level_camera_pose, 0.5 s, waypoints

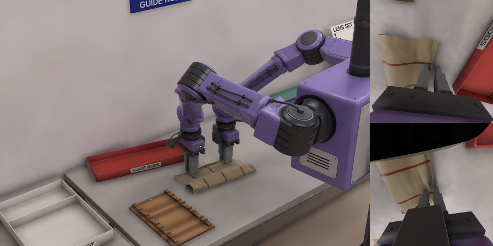R 122 996 1635, 1 100 -1, -52 1 85, 16. L 2 996 1576, 0 100 1, -52 -1 85, 18. Base. Camera 1815, -1 46 89, 100 2 0
R530749659501600499448501585016 L501749644500600501448499585018 B500500500

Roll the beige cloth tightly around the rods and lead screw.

R532743658501600499448501586016 L503742643503600503448500585018
